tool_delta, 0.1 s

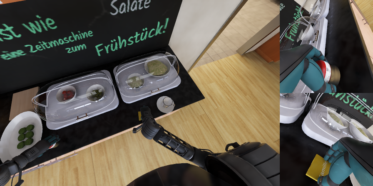R 25 703 123, -1 100 1, -11 -1 99, 47, tips 15 16 124, 21 77 125, 4 79 125, -13 72 122. L -563 692 -63, -19 95 23, -67 5 -74, 55, tips 16 -13 125, 21 -83 125, 4 -84 125, -12 -78 122. Base. Head -21 67. Camera 765, 0 92 39, 100 0 0

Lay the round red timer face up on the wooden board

R507513470500500497485t501516497i500491499m500493499r500500500 L498471467501501502485t500483498i500510499m500507499r500501500 B500500500
